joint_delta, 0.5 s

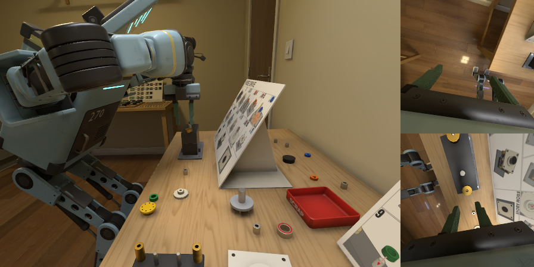R joints 133 37 -89 110 -80 94 -17, 478 -145 146, 0 0 -100, 100 -1 0, 36. L joints 136 66 -74 109 105 -114 47, 448 363 247, 0 0 -100, 0 -100 0, 110. Torso joints 304. Base. Camera 570 -757 297, -6 95 -30, 100 5 -5

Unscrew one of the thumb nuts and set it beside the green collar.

R470448488473466475521500 B500500500
